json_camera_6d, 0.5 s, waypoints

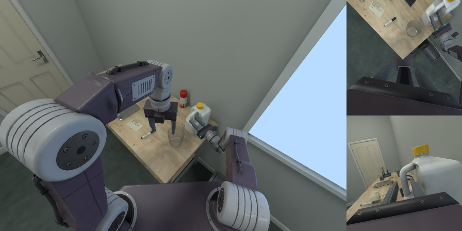R 146 33 974, -59 -62 53, 81 -45 38, 39. L -41 58 563, 0 65 76, 99 11 -10, 72. Camera 938, 0 -65 -76
{"right": {"position": [0.146, 0.033, 0.974], "rotation": [-0.001, -0.648, -0.761, 0.809, -0.448, 0.380], "gripper": 0.039}, "left": {"position": [-0.041, 0.058, 0.563], "rotation": [0.145, -0.754, 0.640, 0.989, 0.109, -0.096], "gripper": 0.072}}

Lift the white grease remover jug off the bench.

{"right": {"position": [0.123, 0.010, 0.995], "rotation": [-0.002, -0.650, -0.760, 0.812, -0.444, 0.378], "gripper": 0.039}, "left": {"position": [-0.041, 0.058, 0.564], "rotation": [0.138, -0.753, 0.643, 0.990, 0.108, -0.085], "gripper": 0.072}}
